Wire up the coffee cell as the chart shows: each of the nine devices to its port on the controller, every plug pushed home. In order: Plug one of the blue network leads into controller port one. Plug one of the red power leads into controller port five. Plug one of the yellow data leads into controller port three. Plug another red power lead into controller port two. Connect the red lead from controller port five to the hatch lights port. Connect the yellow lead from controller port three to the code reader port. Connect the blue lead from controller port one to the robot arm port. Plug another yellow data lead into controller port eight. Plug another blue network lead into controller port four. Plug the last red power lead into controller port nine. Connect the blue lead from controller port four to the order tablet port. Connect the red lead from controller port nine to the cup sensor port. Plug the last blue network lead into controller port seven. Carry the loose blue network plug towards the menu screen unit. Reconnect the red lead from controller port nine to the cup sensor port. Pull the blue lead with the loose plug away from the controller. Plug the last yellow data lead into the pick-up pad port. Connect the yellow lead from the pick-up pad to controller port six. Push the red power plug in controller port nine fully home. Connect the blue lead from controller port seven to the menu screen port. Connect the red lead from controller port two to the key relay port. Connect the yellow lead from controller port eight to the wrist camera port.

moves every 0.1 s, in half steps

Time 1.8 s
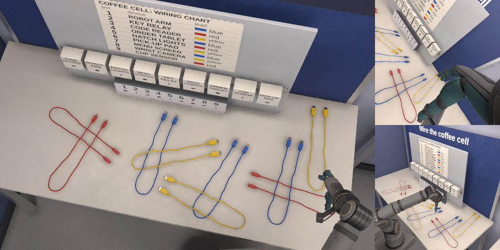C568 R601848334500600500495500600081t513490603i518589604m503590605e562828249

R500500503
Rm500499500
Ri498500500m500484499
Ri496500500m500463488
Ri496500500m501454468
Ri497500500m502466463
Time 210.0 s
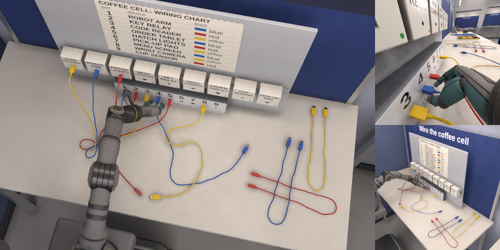C568 R468923442520569570595503470015t512521604i513559605m506538556e433852348

Ri500500501m500500504
Rt501500500m500499504
Rm500499503
Rm500499503
hold
hold
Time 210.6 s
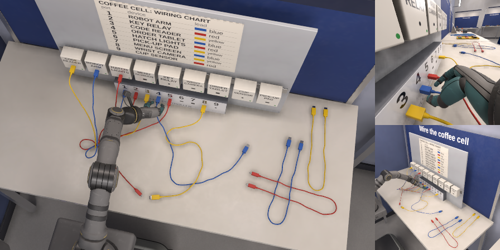C568 R468923440520569570595503469016t513520604i513559606m506537562e433851347

R497480478500498500500
R495464451500494500500
R503454417501482498500
R517460392501470498500
R535474376501456498500
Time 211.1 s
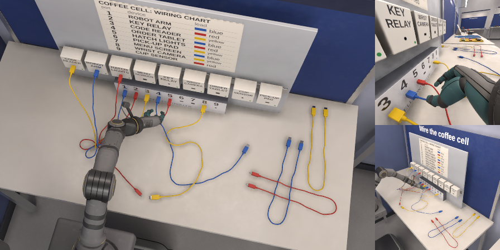C568 R469916427512568573598502481016t513520604i513559606m506537563e433839337

R544490370501448498500e518424391
R548502373500446500500e534444393
R545506379499448502500e549462397
R541506388499448502500e554474400
R539504394499450502500e554484403
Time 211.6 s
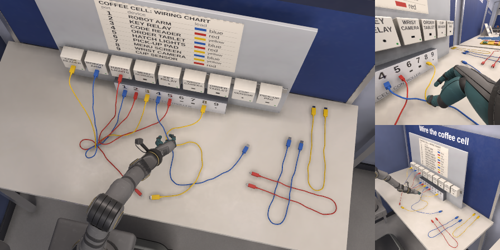C568 R478916401485567573598501519016t513520604i513559606m506537563e440827315

R537504400500452500500
R533502414502460501500
R527502435502468501500
R516500462502480501500
hold
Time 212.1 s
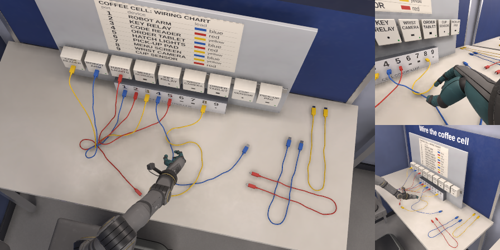C568 R483916386468567567591502542016t513520604i513559606m506537563e449826300

hold
hold
hold
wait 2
B501497500
B502488500
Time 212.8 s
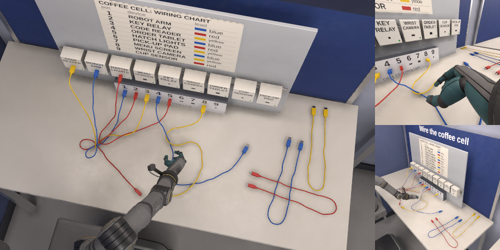C568 R483916386467567567591501543016t513520604i513559606m506537563e450827299

B504476500
B506464501
B508454501
B510446500
B511440500
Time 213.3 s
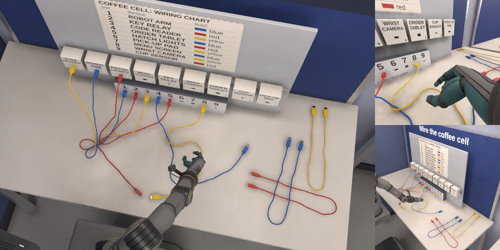C568 R504916385467567567590501543016t513520604i513559606m506537563e471827298

B511436501
B511435501
B511436501
B511440501
B510446500
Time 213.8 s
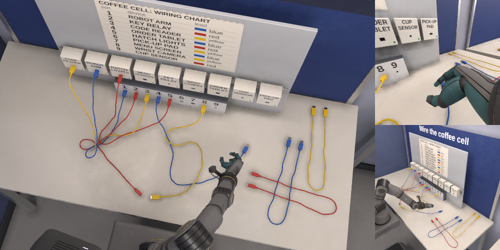C568 R538916384467567567590502543016t513520604i513559606m506537563e505827297

B508454500
B506464500
B504476500
B502488500
hold
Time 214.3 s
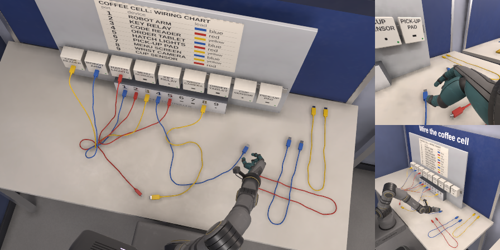C568 R555916383467567567590502543016t513520604i513559606m506537563e522827296

R497498500
hold
hold
R513502493500488500500
R528502484502476501500
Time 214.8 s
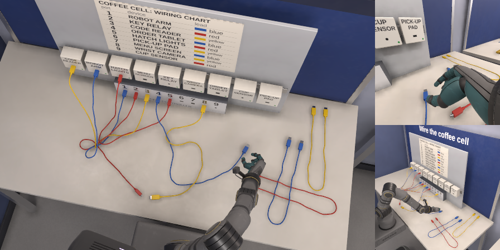C568 R555916383466567566590501544016t513520604i513559606m506537563e523827295

R546502473503464500500e563538448
R556500467503456500500e560540458
R561504464503450500500e555540481
R564508459502444501500e556546500
R565512454500442500500e559554512
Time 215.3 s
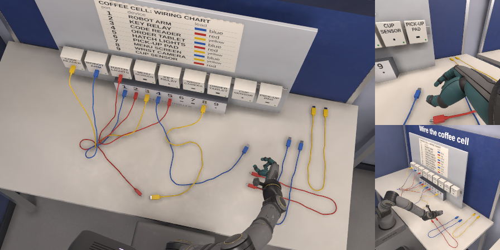C568 R566916376447565555571499570016t513520604i513559606m506537563e535835289

R565514452499440502500e562564518
R557524455499444502500
R544536466499452502500
R526544480500466500500
R509542492500480500500
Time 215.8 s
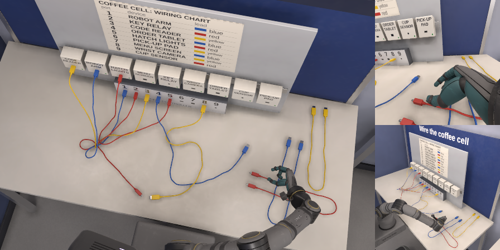C568 R577922367430564531540500592016t513520604i513559606m506537563e547849293

R498530499
R496516502
hold
hold
hold
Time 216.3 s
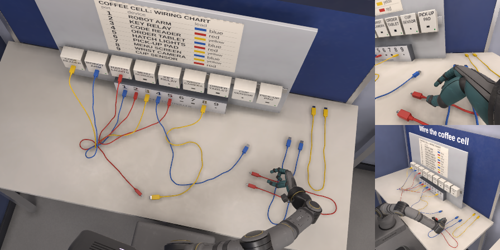C568 R577926367429564528537500593016t513520604i513559606m506537563e549852294

R481502508
R462506514
R445516519e492486494
R443524519
R452532516
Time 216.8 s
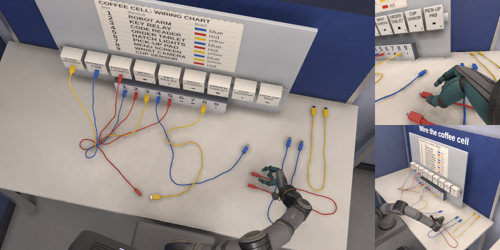C568 R568929370429564528537500593016t513520604i513559606m506537563e548850293

R469536511
R482532507
R492524504
R496514502
hold
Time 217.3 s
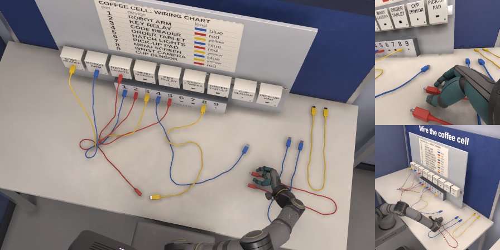C568 R565934371429564528537500593016t513520604i513559606m506537563e549852294

hold
hold
Rt500503500i500496500
Rt500505500i500493500
hold
Rt500504500i500493500
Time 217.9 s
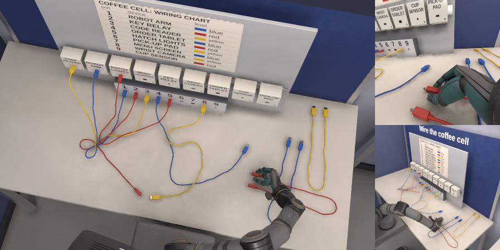C568 R565934371429564528537500593008t513524604i513552606m506537563e549852294

Rt500504500i501493500
Rt500504500i501493500
Rt500504500i501492499
Rt500503499i501494498
Rt500508497i501491496m500500498
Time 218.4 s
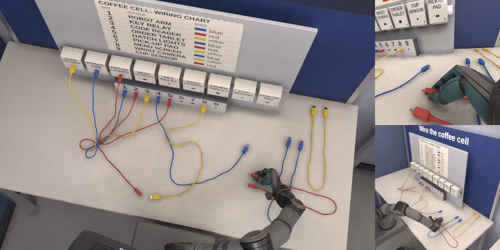C568 R565934371429564528537500593004t513525605i514545606m506537563e549852294

Rt501513496i502489495m500500497
Ri502491496
Rt501513496i501492496m500500497
Ri501493496
hold
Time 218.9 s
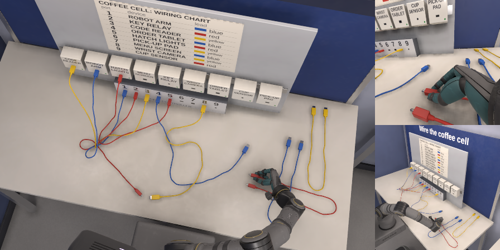C568 R565934371429564528537500593003t513526604i514545606m506537558e549852294

Rt502514496i502491496m500500497
hold
hold
R506470499500502500500t502511497i502488495m500500498
R510442500500506500500
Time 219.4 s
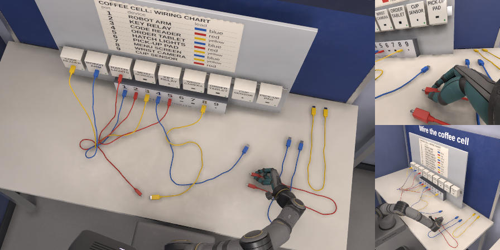C568 R565932371429564529537500593002t513527604i515547606m506537555e549852294

R499424512500518500500e461442485
R479428527500532500500m500501498e452434481
R462444539500542500500e449436478
R452460546500546500500e452446481
R446472547500546500500e459458481
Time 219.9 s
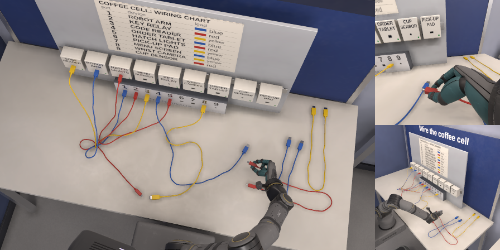C568 R560919378439564546560499580003t513527604i515546606m506538553e539839290

R445478549499546502500
R446482544499544502500
R444484543499540502500e460468512
R444488543499540502500e435454551
R445490546499544502500e413448580
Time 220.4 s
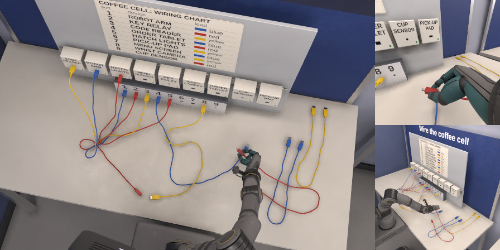C568 R548915388455564562581501558003t513527604i515546606m506538553e531832291

R447492550500548500500t503512496i500489496
R449494549500550500500
R448500551501548498500
R447504550501548498500
R445508551498548499500
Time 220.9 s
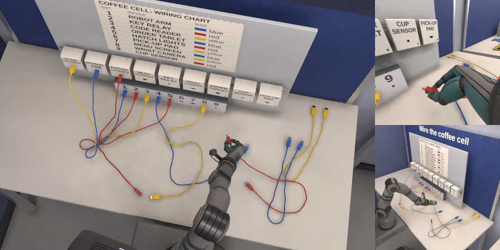C568 R537915399478564574596500528002t515528604i513547606m506538553e514826307

R445512551498550499500
R444514553498550499500t501510497
R444516553500550500500
R448518561500548500500
R452522572499544502500
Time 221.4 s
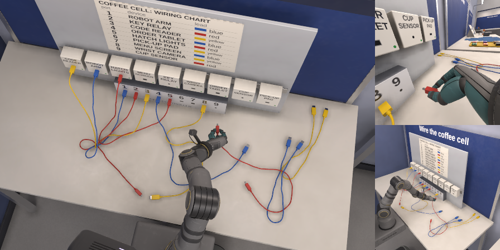C568 R526918411505564577600500493002t515528604i513547606m506538553e509831323

R467524578497536500500
R483526578497524500500
R497522566500514500500
R505514549
R507508530
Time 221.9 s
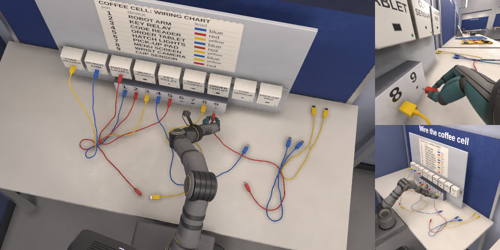C568 R524923425516565575598500478002t515528604i513547606m506538553e508843338

Rt499510497e508512509
R504500505
R502498501
hold
hold
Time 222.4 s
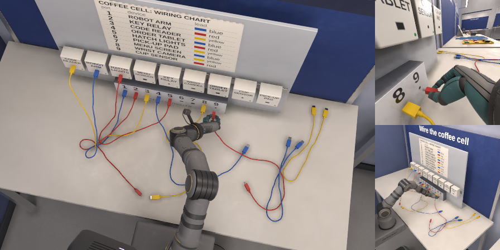C568 R524923427516564575598500479002t513528604i513547606m506538553e509844339

hold
R504498505494506501500
R504498508490510503500
R504498511
R504498511
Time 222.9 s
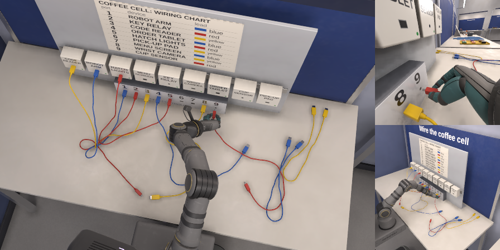C568 R525923428519568571597500475002t513528604i513547606m506538553e509846340

R504498511497502500500
R503500512
R503500512500502500500
R501498511500504500500
R501498508
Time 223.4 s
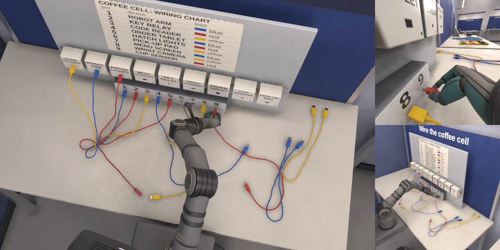C568 R525923430520568570596500473002t512528604i513547606m506538553e508848341

hold
Rt503510497i502487495
hold
hold
R496502505501506498500
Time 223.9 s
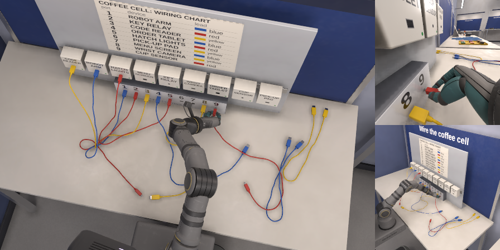C568 R525923430521568570596500472002t513528604i513547606m506538553e508848342

R492504507500512500500t503517494i504481492m500500501
R493504510500512500500t504526488i506473485
R497502513i506472484
R501502516t504526488i506471484
R502500517m500500499
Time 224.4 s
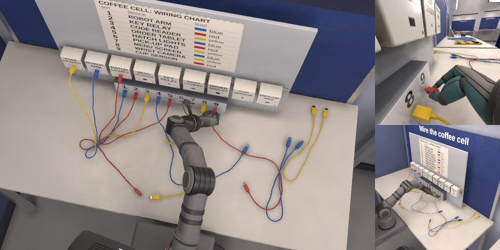C568 R524923431525568569594500466001t512529604i513547606m506538553e507851344

R503500520
R504502521
R503502520
hold
hold
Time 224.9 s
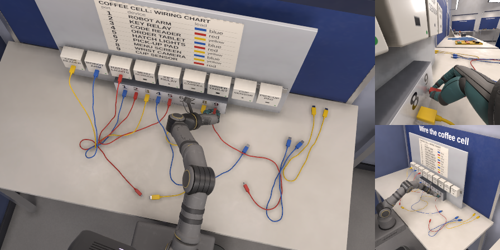C568 R525923433525568569594500466000t511531603i513548606m506538553e507852345

hold
Rt506523490
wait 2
Rt507521491i506473486
R498502506t506518493i505475488
R499502504t506517493i505477489
Rt506516494i505478490
Rt505515495i504479491
R499500504t505514495
Ri504480491
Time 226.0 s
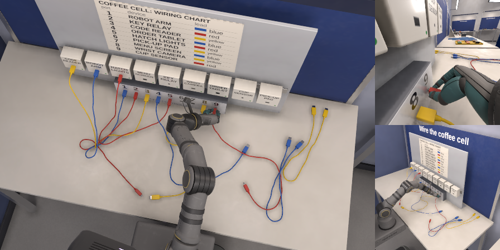C568 R525923433525568569594500466001t512529604i513548606m506538553e507852345

hold
hold
R502500501500500500500t506513496i504480492
hold
Rt505514495
hold
R502500501
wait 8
Rt503509497i502489496
Rt500502500i500498500
Rt500499500i500501500
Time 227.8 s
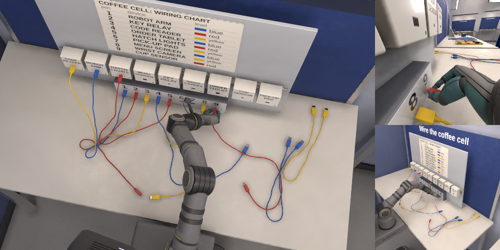C568 R525923433525568569594500466003t512528604i513548606m506538552e507851344

Rt500499500i500501500
Rt501498500i500501499
R500500500t501498500i500503499
Rt500493500i499511498m500499503
Rt500494500i499511496
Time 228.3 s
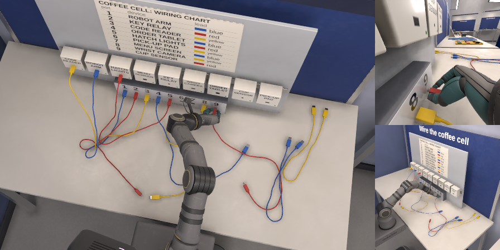C568 R525923433525568569594500466006t513525604i513550607m506538553e507852344

Rt500498500i500508498m500499506
Rt500502500i500501500m500500505
Rt500502500m499500505
Ri500498501m499500504
Rm500500502
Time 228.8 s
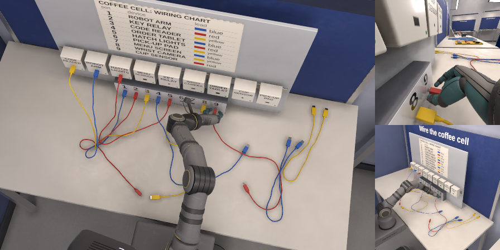C568 R525923433525568569594500466012t513522604i513557605m505536561e507852344

Rm500500502
hold
Ri500499500
R500500497503496500500
R499502492506488499500
R499504489507480498500
R499504484507478498500
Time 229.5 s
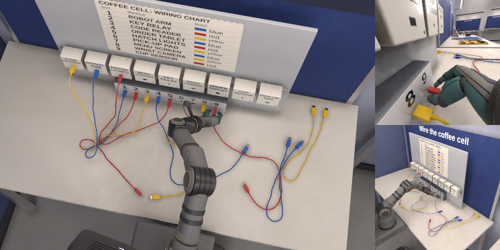C568 R525924432522566572596500471012t513522604i513556605m505536563e507850343

R500504487506482499500
hold
hold
R501500498
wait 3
R501498498t500501500
R502498497t500504500i500496500
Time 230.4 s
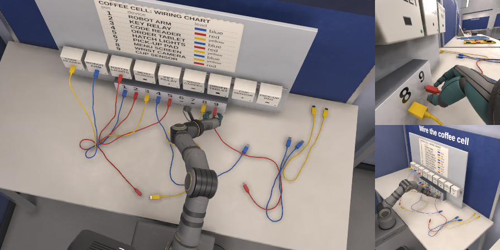C568 R524924430516564575598500479012t513522604i513556605m505536563e508847341

Rt500504500
R502498497t500504500i500496500
Rt500504500i500496500
Rt500504500i500496500
Rt500504500i501495500
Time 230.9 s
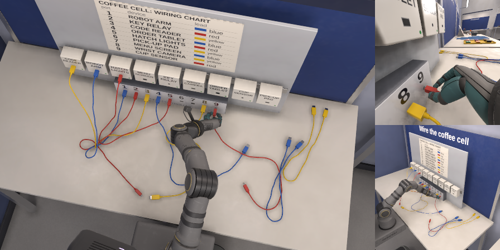C568 R525924430516564575598500479004t513528604i513551605m505536563e508846340

Rt500500499i500499500
Rt501506498i501494498m500500499
Rt501512496i502488495m500500497
Rt502516495i503485494
R499496502m500500497
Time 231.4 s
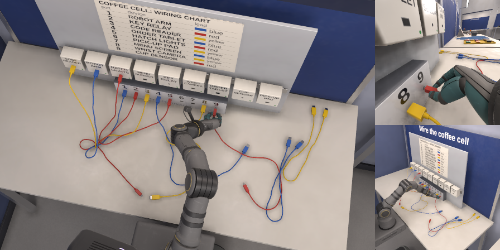C568 R525924430516564575598500479000t513530604i514549605m505536560e508846340

R497496500i502485494m500500497
hold
Rm500500497
hold
hold
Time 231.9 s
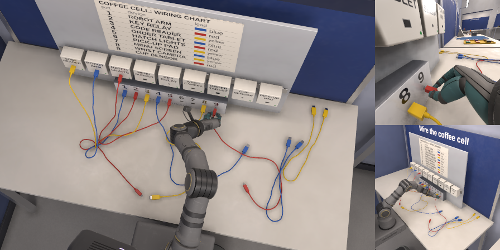C568 R524923430516564575598500479000t513530604i513549605m505537556e508846340

R499500502500506500500t502522490i504478490m500500498
R496502502500510500500t503528486i505473485m500500498
R496502505i506473485
R498500509t503528486i505472484m500501498
R500498513t504528486
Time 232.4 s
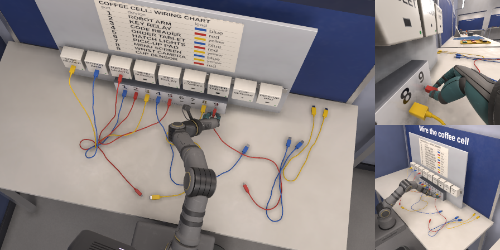C568 R524924430520565574597500474000t512531604i513549605m505537553e507848342

R502500514
R502500517
R504502518
R504500518
hold
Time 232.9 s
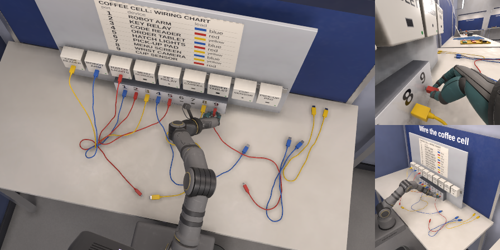C568 R524923431520565574597500474000t510531603i513549605m505538553e507849342

hold
hold
hold
Rt509527486
R498502509t509528485i506470483
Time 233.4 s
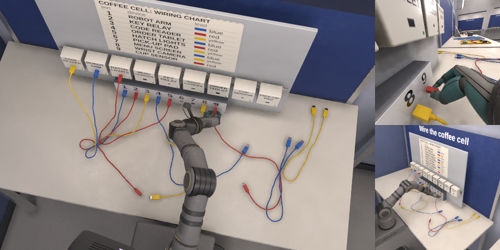C568 R525923432520565574597500474000t510531603i514549605m505538553e507849343

R500502510500496500500t509529484i506470482
R501500508500494500500
R501500511
R502500514
hold
hold
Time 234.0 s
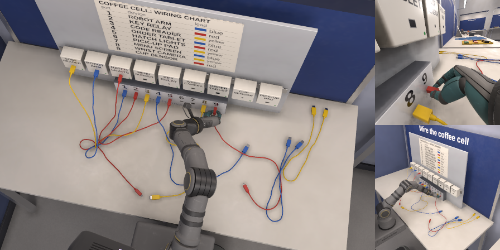C568 R525923432519565574597500476000t510532603i513550605m505538553e508849342

hold
R500502510t505517493i503482492
R501502508t500502500i500498500
R501502506t500499500i500501500
R500502503t500498500
R499502492500498500500t501498499i500501499
R499500482t501497500
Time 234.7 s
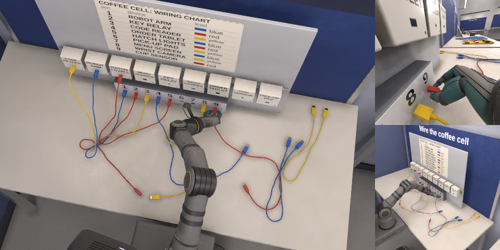C568 R525924432518565574597500477004t510529603i513553605m505538553e508848342

R498498476t501491501i499507500m500500502
R500496474t501491501i499508500m500499506
R500496480t502493501i500505500m500500505
R500498487i500501500m500500505
R500500493i500499500m500500502
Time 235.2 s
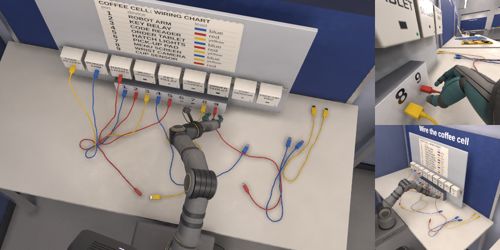C568 R524923428518564574597500477016t512520604i513560605m505537559e508845340

Rm500500502
Rm500500502
hold
Rm500500502
hold
R500490490
R496476472
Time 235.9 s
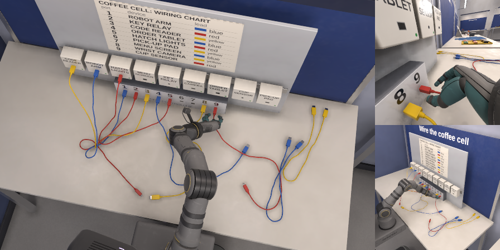C568 R524922427518564574597500477016t512520604i513559605m505537562e508845339

R500464444500504500500
R511460420500510500500
R527468402500516500500
R545482396500522500500
R555494396500526500500
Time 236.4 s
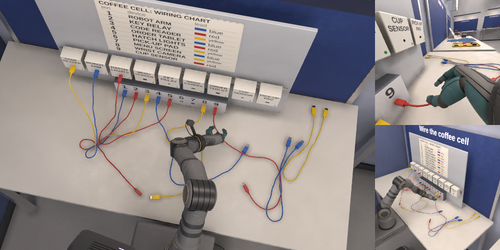C568 R529916409524564573595500468016t512520604i513559605m505537562e507834329

R562502396500528500500
R565506399500530500500
R565512399500530500500
R560522412500526500500
R552536432500522500500
